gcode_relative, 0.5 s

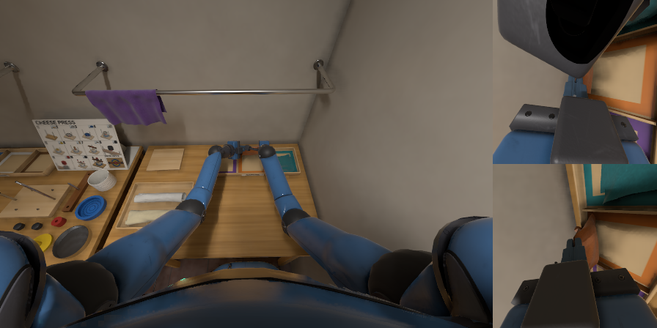R 749 -112 117, 76 -1 -65, -65 1 -76, 3. L 744 -13 120, 60 -62 -52, -65 1 -76, 3. Base. Camera 103 -2 832, 59 -2 -80, -3 -100 0

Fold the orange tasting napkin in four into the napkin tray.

T1 G91 G1 X-49.9 Y-0.2 Z-20.7 A0.2 B5.2 C0.0 S5.5
T2 G91 G1 X-50.0 Y-0.1 Z-19.2 A-0.1 B5.0 C-0.2 S0.0
